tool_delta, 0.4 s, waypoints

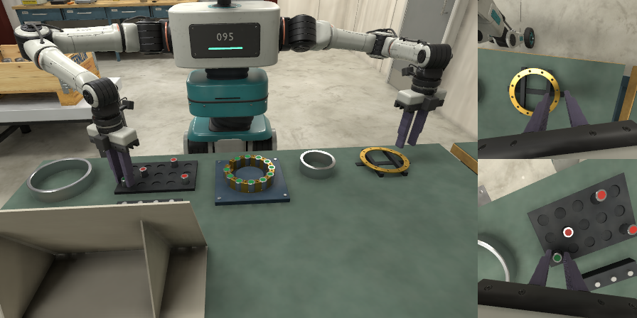R -332 515 691, 0 100 0, 89 0 -45, 29. L 505 477 812, 0 100 0, 95 0 30, 34. Base. Camera 1405, -1 55 84, 100 2 0

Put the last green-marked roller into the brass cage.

R500500498500500500471 B500500500
